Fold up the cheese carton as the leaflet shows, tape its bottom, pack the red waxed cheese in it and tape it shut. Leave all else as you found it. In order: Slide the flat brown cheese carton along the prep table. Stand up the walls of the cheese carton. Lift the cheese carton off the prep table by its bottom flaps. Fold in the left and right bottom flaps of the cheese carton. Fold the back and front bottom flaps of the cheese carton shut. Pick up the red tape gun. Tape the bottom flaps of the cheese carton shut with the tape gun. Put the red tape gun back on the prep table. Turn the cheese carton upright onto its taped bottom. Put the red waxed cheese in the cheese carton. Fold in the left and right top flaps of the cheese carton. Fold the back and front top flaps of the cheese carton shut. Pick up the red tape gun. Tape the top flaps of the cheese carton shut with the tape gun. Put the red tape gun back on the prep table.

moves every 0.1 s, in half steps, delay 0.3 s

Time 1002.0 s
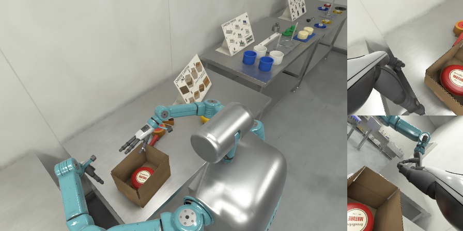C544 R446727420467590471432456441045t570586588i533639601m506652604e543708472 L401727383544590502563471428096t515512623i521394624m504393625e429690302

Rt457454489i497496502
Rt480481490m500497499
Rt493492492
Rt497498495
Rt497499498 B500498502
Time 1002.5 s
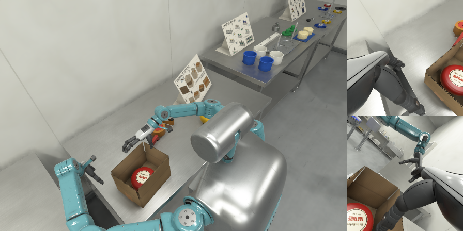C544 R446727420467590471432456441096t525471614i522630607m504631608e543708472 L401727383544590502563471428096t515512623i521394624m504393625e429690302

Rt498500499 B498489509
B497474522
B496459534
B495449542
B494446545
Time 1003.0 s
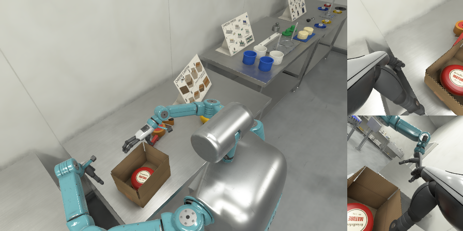C544 R446727420468590471433456440096t515464607i521630607m504630608e543708473 L402727382544590502563471429096t515512623i521394624m504393625e431690302

B495449542
B496458535
B497472524
B499488511
hold
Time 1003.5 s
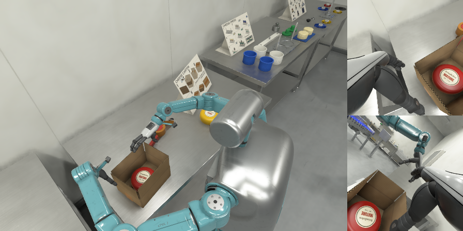C544 R455727423472590466442456431096t515464606i521630607m504630608e543708489 L417726379543590509574471439096t515512623i521394624m504393625e457690303

hold
hold
hold
hold
hold
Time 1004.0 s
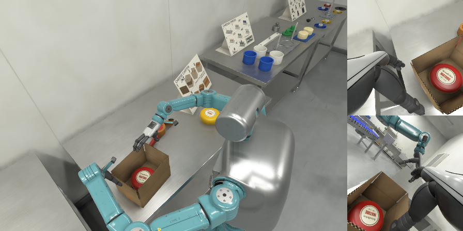C544 R457727423474590465445456428096t515464606i521630607m504630608e542708494 L420727378543590511576471442096t515512623i521394624m504393625e465690305

hold
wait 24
R502530501 L502534501t500494502i500502501m500503501
R506560501 L505568503t500491501i500505501m500506500
R506576501 L506586501t500492501
R504572500 L507578504i500504500m500505500
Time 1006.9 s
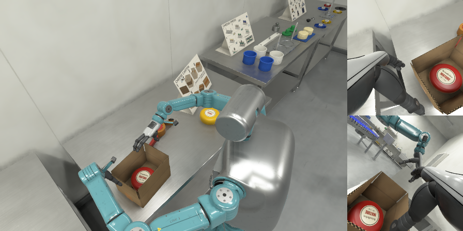C544 R457727424474590465445456429096t515464606i521630607m504630608e542708494 L420727378543590511576471442096t515512623i521394624m504393625e465690305

R492552486 L516556517t500499500i500500499m500505500
R478530470 L525530532
R473512464 L526510535
R473504464 L525502532
R471506463e467494470 L527504533i501496498
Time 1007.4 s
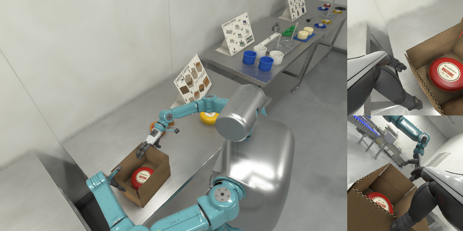C544 R457743423474590465445456429096t515464606i521630607m504630608e544717492 L423744380543590510576470442086t515503624i521404627m504400625e466697304

R469514459 L531510538t500496500i502493498m500502500
R470524460 L530520540t500491501i502497499m500503500e494504517
R475532468t498501501 L528530538t500486501i502502500m500505500e496506518
R486542482 L522540530t500503500i503498498m500499500
R496550495503500499500t498501501 L518546520i503497497
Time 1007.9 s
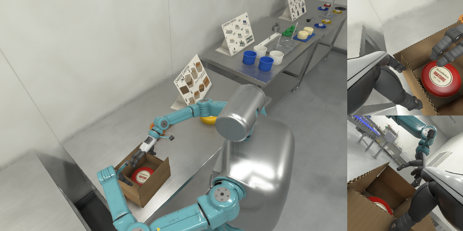C544 R450746413474590465445457428096t516463606i521630607m504630608e536717484 L429747388542590511577471443084t515503624i518404627m504403625e465699307

R500554500508500495500 L511548512i504496495
R498552499510500492500 L506546506
R497550498517500487500 L502538501t500502500i502499499
R497548498523500481500 L502532497i499501502
R496548500527500479500 L500522496m498497501
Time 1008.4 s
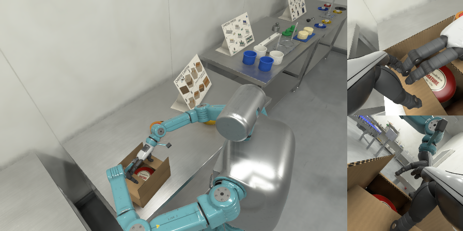C544 R447756409475591468444460427096t515464606i521630607m504630608e533720477 L434755395542590511577471442083t515501625i521402624m504404625e464702310

R497546501527500479500 Li499502502
R499540502527500479500t500498499 Lm498497501
R501532503526500481500 L499502494m498497501
R500520504516500489500 L491476480501500503500m498497501
Rt500498498 L482446465506500509500
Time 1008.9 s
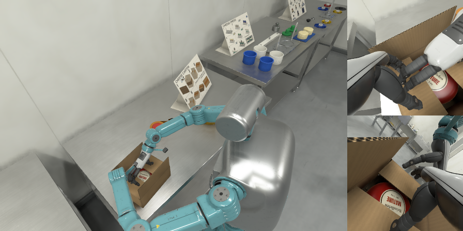C544 R446767408491599488440485421096t514465607i521630607m504630608e526716468 L434760395542590511576472442085t515503625i521402625m505405625e465704310

L472422457514500518500m500501500
Rt499498498 L473418453520500524500
Rm499499501 L503422446523500528500
Rt500499499 L540430443523498528500
Rm498499502 L566456451522498530500
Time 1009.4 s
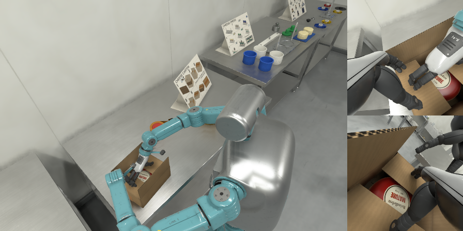C544 R447770408499600500440499420096t515464606i521630607m505631607e522712462 L431751390536592516578480441086t515503625i521403625m503402626e467701303

L571486469523500531500
L563520494523502528500
Rt501500500 L549536516523502528500
R501512506 L524532526520502524500
L501518529516502519500
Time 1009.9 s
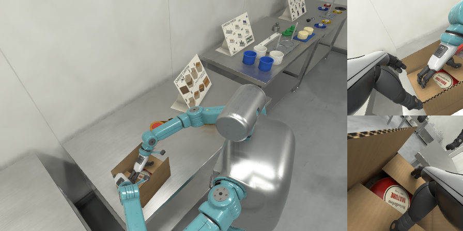C544 R447770408499600499440499420096t514463605i521630607m505631608e522712462 L440737378509593535579515441086t515503625i521403625m504403626e482695279

L481508526510500511500
L474504524
Rt501501501 L466508524
L463514526
L465522526t500495500
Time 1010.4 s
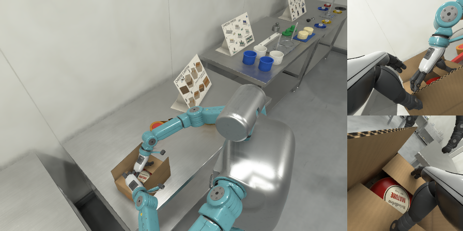C544 R447770408499600499440499420096t515463605i521630607m504631608e522713462 L444742384492587549573538444086t515504624i521403625m504403626e485700277

R503506507m498498502 L470526522501500503500t499493501
R510478518t502501501e504482528 L479522515503500507500t499492501
R519446533502502497500e508466552 L489514507507498511500
R528416543502510497500t501500500m500498501e514452568 L496510502509498512500t498494501
R531404545504518493500t499500500m501500499e518444565 L500510500510500514500t498493501
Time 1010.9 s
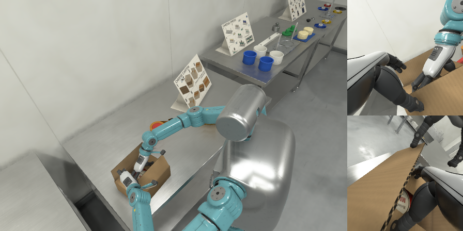C544 R447769408499600500440499420096t514464606i521630607m504631608e522712463 L437745389492587549573538444089t516506623i521403625m504403626e480704283

R521402546508528491500m502501499e511434547 L501516498513500517500
R502408546510534487500e501434522 L501524498515500521500t498494501
R478426547511536486500m501501499e489438495 L505532496519500523500
R458448552512536484500 L509538494519500523500
R444476548511534483500 L511540490514498518500t498502500
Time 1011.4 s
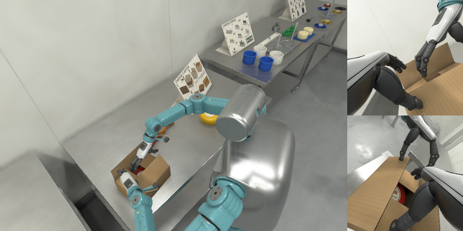C544 R453749419503600503431504428096t515464606i521630607m503630609e525700477 L436747390484581556569550447084t516502624i521403625m504403626e482709282

R442502537509534485500 L512536489510498514500t498506499
R459528517508536486500 L507526493t498511499
R479542496508536486500 L502516497t498513499
R502536478506534487500 Lt498516498
R517516466505530489500 Lt498517497
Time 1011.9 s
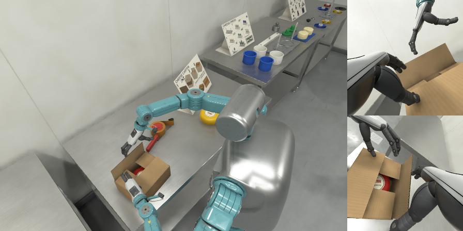C544 R444738431519598509413521455096t515464606i521630607m504631608e520689468 L438753389471570566559567455074t515492626i521403625m504403626e495726281

R527504467502518497500 L501508498t498518497
R530502471501506503500 Lt498518496
R535510474499502506500e513498539 Lt499517496
R538518472497500508500
R541528469497498508500 Lt499515496
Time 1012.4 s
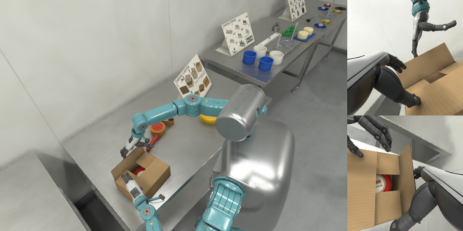C544 R445744426531595507407531481096t515464606i521630607m504631608e517690461 L438754388470569566558568456080t515498625i521403625m504403626e496728281

R541538469497498508500i503496503 Lt499513497
R535550474497496508500i505495504
R529558480499496506500i505494505 Lt499510497
R520560487498496503500i506493505 Lt499510497
R512558491498498503500i505493505
